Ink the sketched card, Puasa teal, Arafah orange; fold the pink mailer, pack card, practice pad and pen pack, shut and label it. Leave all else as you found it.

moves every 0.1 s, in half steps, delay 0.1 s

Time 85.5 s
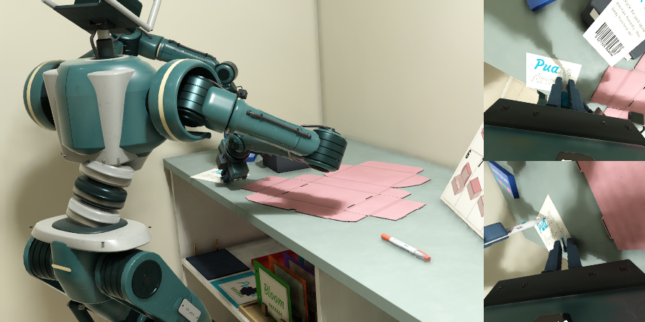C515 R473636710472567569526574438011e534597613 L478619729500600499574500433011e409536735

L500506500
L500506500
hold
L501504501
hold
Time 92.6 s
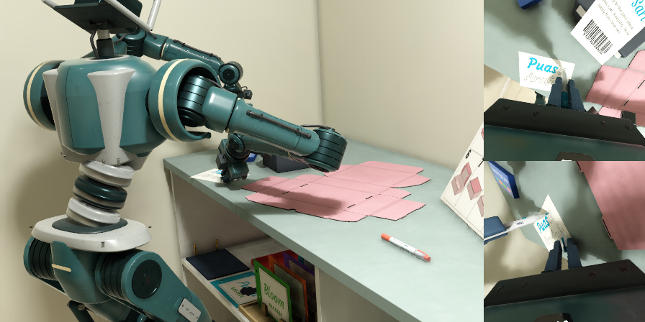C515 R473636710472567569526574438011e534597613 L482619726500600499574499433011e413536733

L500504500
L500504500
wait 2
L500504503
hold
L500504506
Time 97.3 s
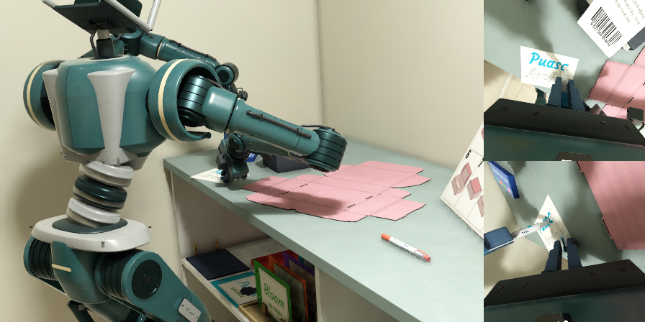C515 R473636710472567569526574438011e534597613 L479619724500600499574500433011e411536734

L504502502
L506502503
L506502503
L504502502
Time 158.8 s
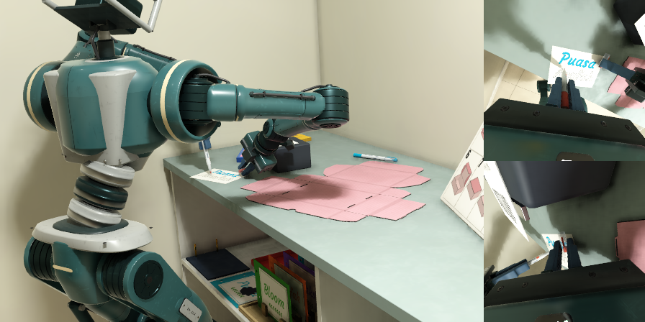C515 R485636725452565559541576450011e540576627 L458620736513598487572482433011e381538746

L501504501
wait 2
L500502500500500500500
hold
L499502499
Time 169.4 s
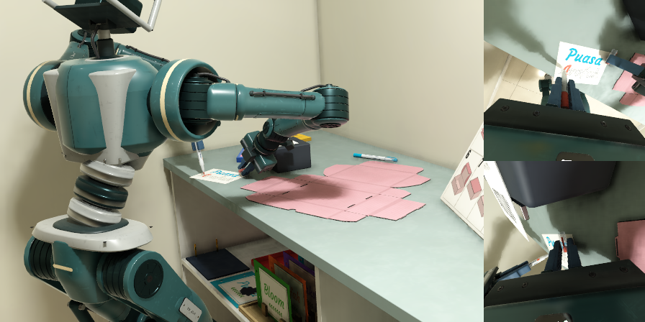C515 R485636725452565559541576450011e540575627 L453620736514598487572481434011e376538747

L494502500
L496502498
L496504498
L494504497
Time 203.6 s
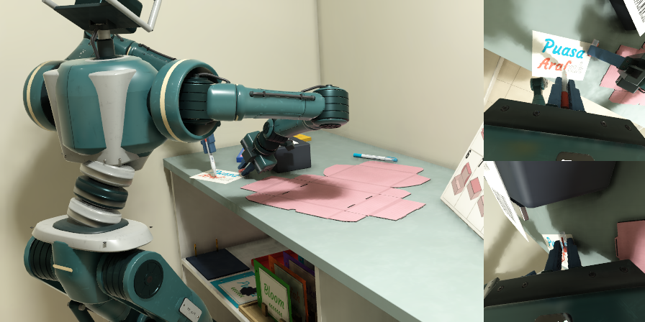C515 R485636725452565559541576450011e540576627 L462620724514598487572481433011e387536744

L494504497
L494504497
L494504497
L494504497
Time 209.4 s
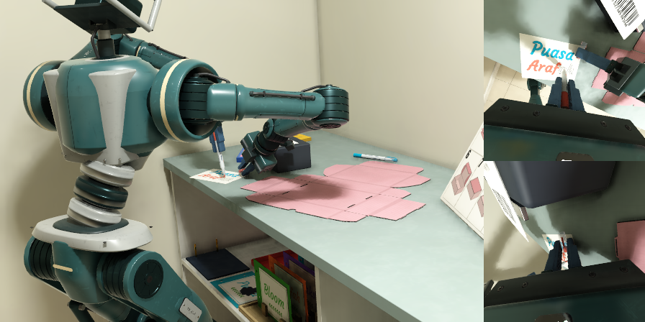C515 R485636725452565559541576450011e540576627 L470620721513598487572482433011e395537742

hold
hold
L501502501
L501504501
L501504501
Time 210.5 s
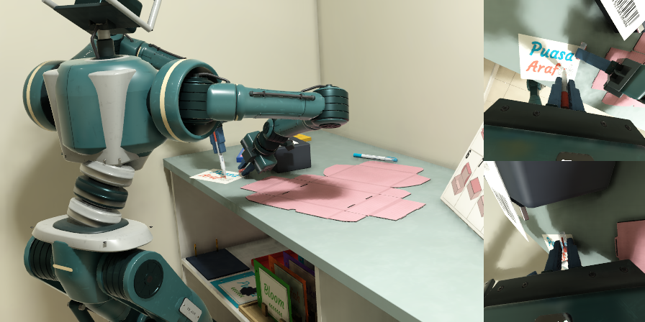C515 R485636725452565559541576450011e540576627 L470620722513598487572482434011e395538742

L497506506
L496506507
L496506507
L496506507
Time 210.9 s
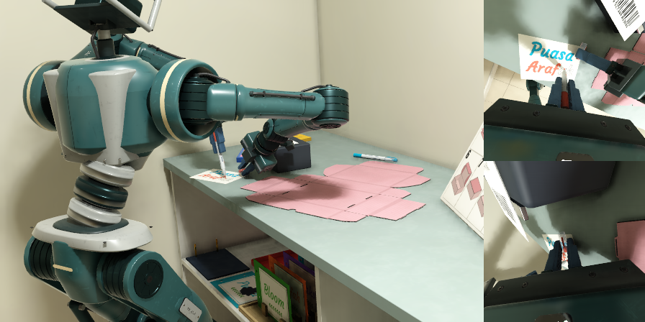C515 R485636725452565560541576450011e540576627 L469620722514598486572480434011e394538743

L494504506
L493504504
L493506504
L494506503
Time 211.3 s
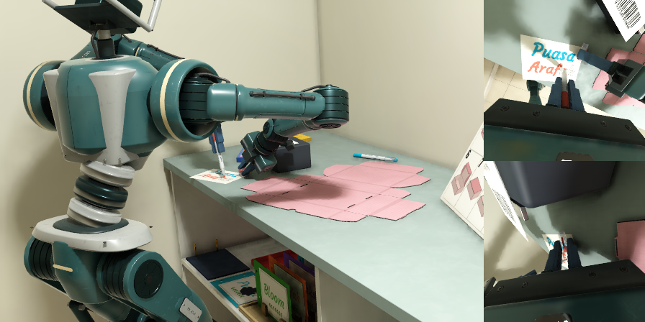C515 R485636725452565560541576450011e540576627 L469620723514598487572481434011e393538743

L494506503
L493506501
hold
L493506501
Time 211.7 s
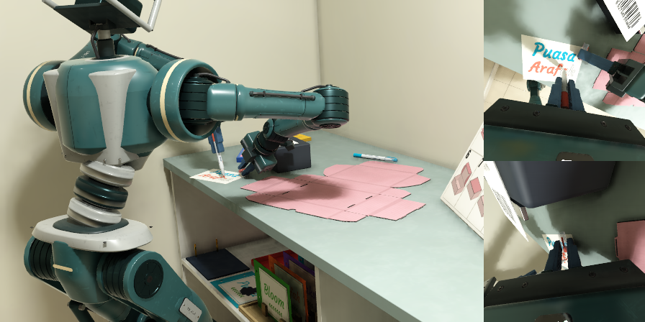C515 R485636725452565560541576450011e540576627 L468620723515598487572480434011e392538743

L492506500
L492506500
L492506500
hold
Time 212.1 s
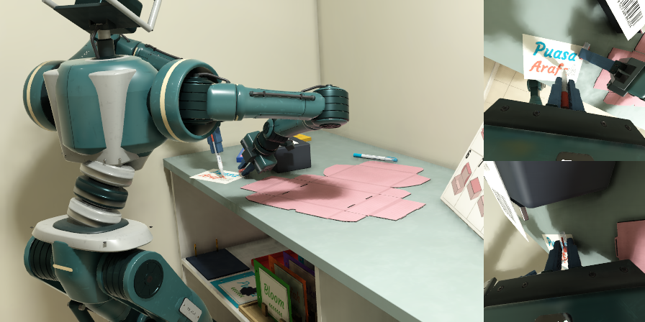C515 R485636725452565559541576450011e540576627 L468620723515598487572480434011e392538743

L492506500
L493504498
L493504498e504492496
L494506497
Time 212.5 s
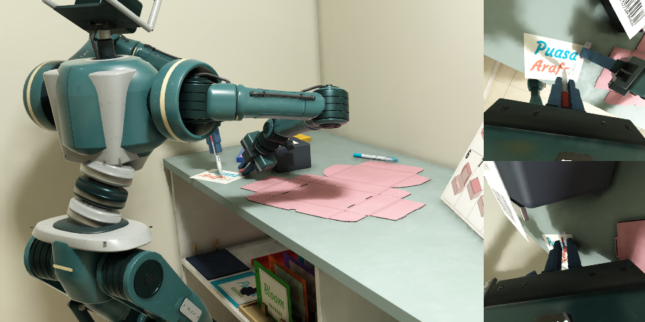C515 R485636725452565559541576450011e540576627 L467620723514598487572481434011e391537743

L494506497
hold
hold
hold
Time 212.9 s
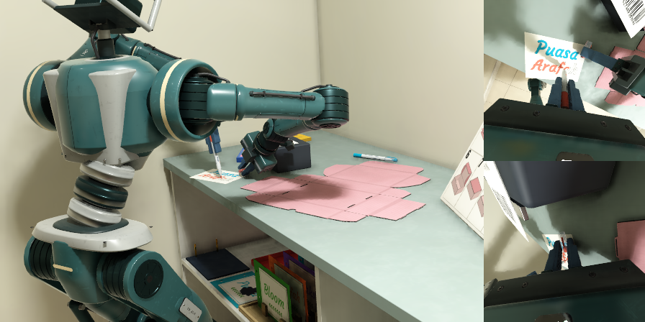C515 R485636725452565559541576450011e540576627 L466620723514598487572481434011e391536743

L494506497
L493504496
L493504496
L493504496
hold
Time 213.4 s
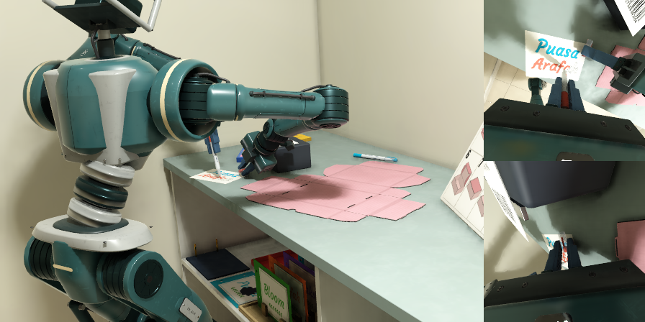C515 R485636725452565559541576450011e540576627 L466620722514598487572481434011e391536743

L494506497
L496506496
hold
L497506494
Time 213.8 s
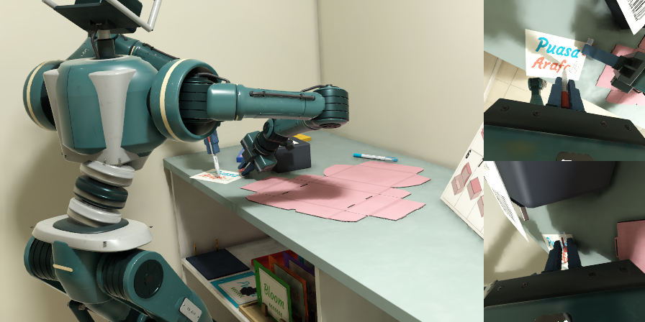C515 R485636725452565559541576450011e540576627 L465620722514598488572481434011e391536743

L496506493
L497506491
L497506491
L499506493
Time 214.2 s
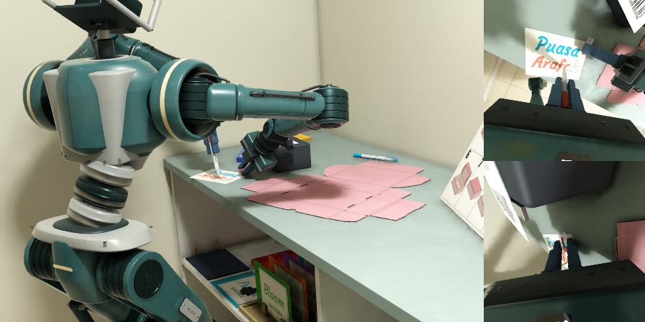C515 R485636725452565559541576450011e540576627 L465620721514598488573482434011e391536743

L502506493
hold
L504504493
L506506494
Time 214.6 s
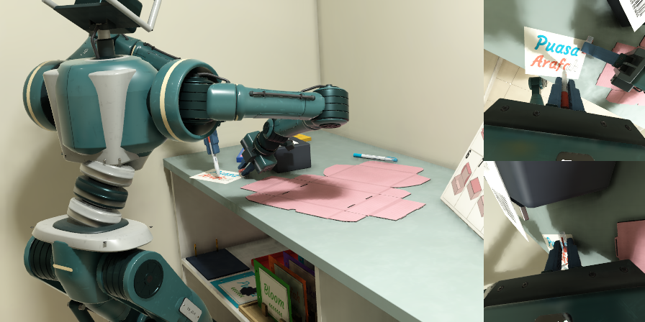C515 R485636725452565559541576450011e540576627 L465620720513598488573482434011e392536743

L506506497
hold
L506506497
L507506499
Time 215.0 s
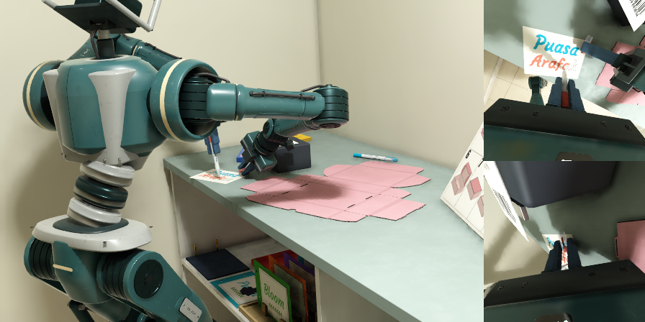C515 R485636725452565559541576450011e540576627 L466620720512598487573483433011e393536742

L507506499
L507506499
L507506499
hold
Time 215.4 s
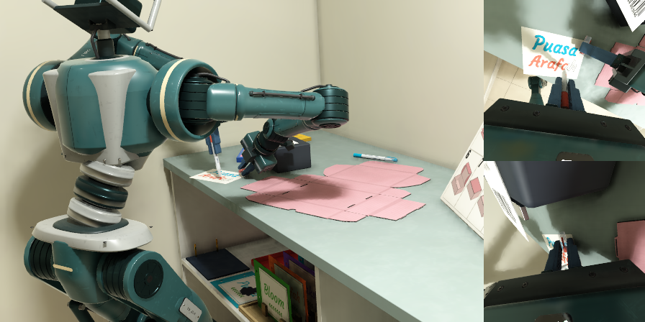C515 R485636725452565559541576450011e540576627 L467620720512598487573482434011e393536742

L506504500
L507504502
L507506502
hold
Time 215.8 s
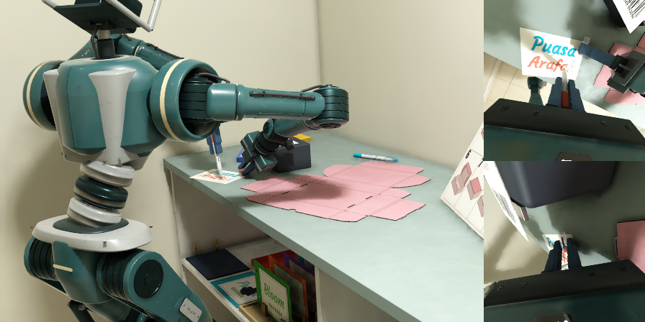C515 R485636725452565559541576450011e540576627 L467620720512598487573482434011e394537742

L503504500
L503502500
L504498502
L506496503
L508496503
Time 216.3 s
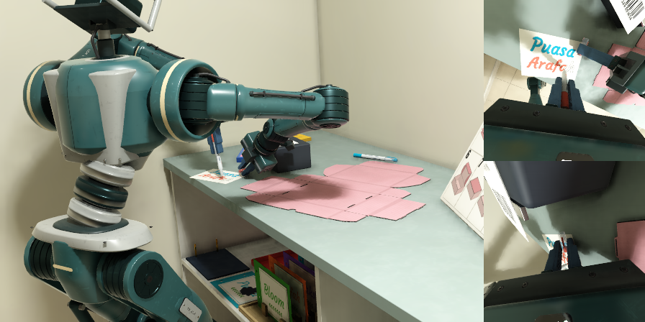C515 R485636725452565559541576450011e540576627 L468620720513598487572482434011e394537742

L510498504
L511502506
hold
L501504501
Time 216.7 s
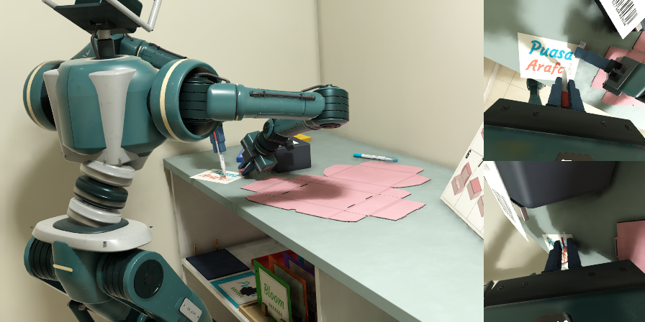C515 R485636725452565559541576450011e540576627 L470620721513598487572482434011e395537742

hold
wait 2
L501500501
L503500503
L503502503
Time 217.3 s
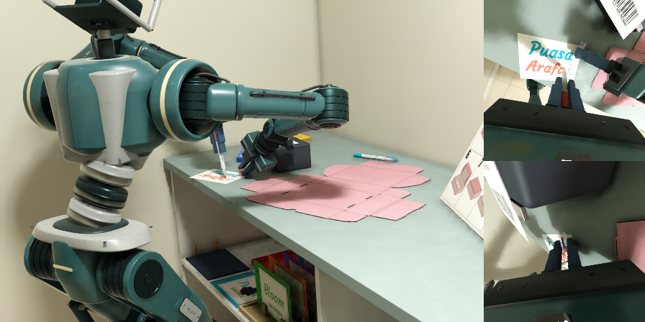C515 R485636725452565559541576450011e540576627 L470620721513598487572482434011e395537742

L501504501
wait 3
L500502500
L499502499
L496502498
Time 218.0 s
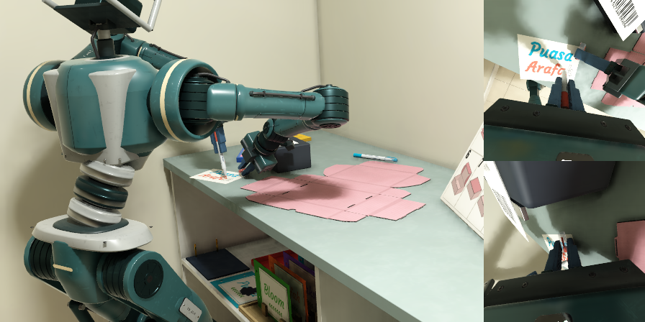C515 R485636725452565559541576450011e540576627 L470620721513598487572482434011e395538742

L494502497
L496502498
L496502498
L496502498
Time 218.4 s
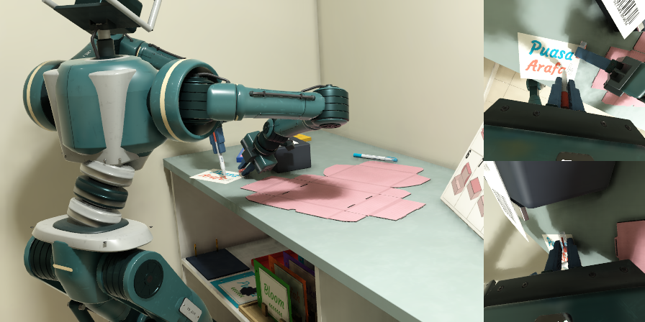C515 R485636725452565559541576450011e540576627 L470620721513598487572481434011e394537742

L496502498
L496502498
L496502498
L496502498
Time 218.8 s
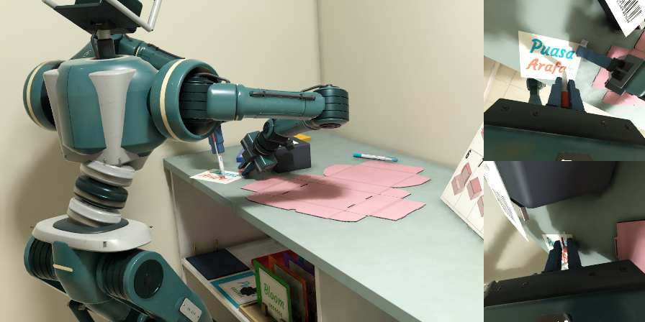C515 R485636725452565559541576450011e540576627 L469620721513598487572481434011e394537743

L496502498
hold
L497502497
L497502497
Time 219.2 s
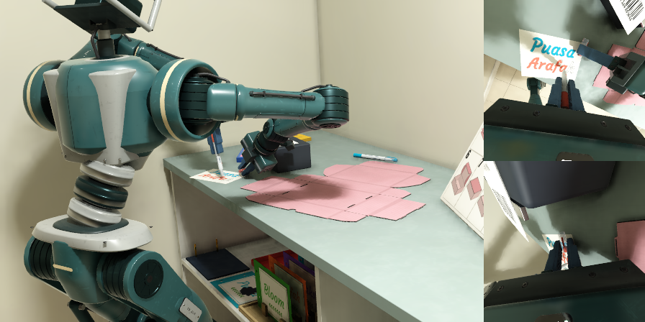C515 R485636725452565559541576450011e540576627 L468620720513598487572481434011e393537743

L497502497
L497502497
L497502497
L497502497
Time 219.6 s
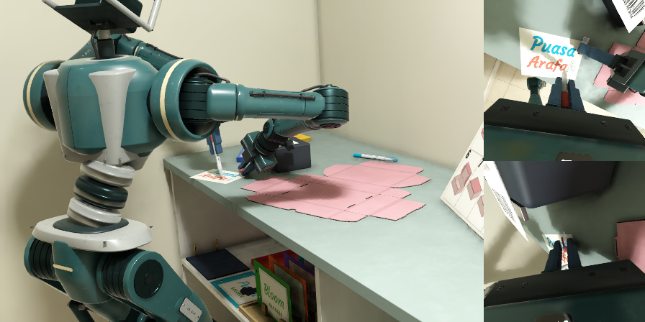C515 R485636725452565559541576450011e540576627 L467620720513598487572482434011e393537743

L497504497
L500504497
L502504496
L503504494
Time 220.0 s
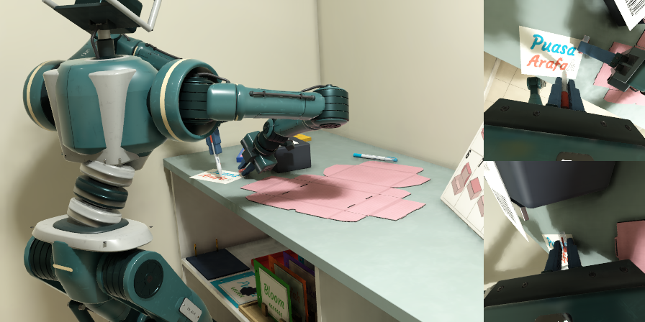C515 R485636725452565559541576450011e540576627 L467620719513598488573482434011e393536742

L503504494
L504502496e507496496
hold
hold
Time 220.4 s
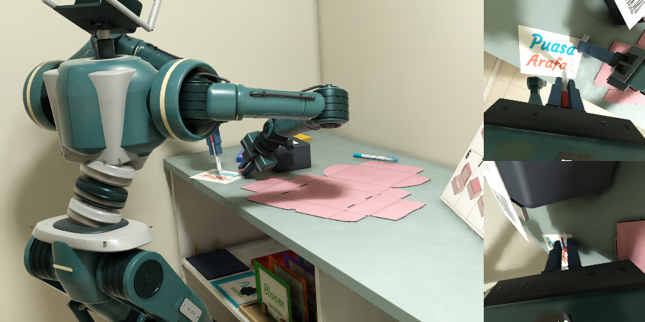C515 R485636725452565559541576450011e540576627 L467620718513598488573482433011e394535742

L504500499
L504496499
L507494502
L510494504
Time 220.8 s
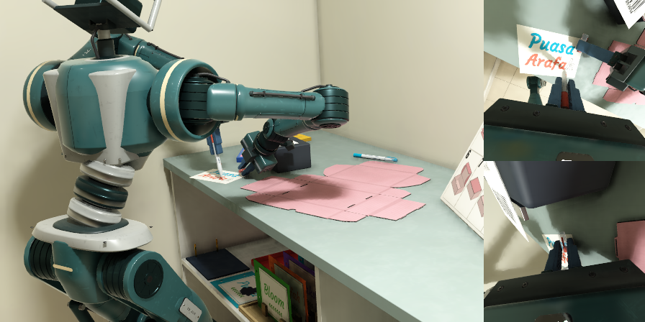C515 R485636725452565559541576450011e540576627 L468620718513598487572482434011e394536742

L515496507
L520498509
L524500510
L524502510
